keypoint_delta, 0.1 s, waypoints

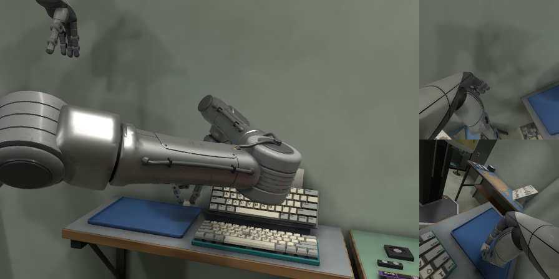R -41 335 985, 0 100 2, -100 0 -6, 4, tips 16 36 134, 17 65 135, 7 47 76, -11 44 67. L -375 -34 1003, 0 100 0, -5 0 -100, 104, tips 9 10 133, 25 -112 135, 6 -113 135, -11 -113 131. Base. Camera 407, 1 17 99, 100 -6 0

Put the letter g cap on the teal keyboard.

R584502443491500508510500486t500502499i500498500m500500500r500500500 L500500500 B500500500
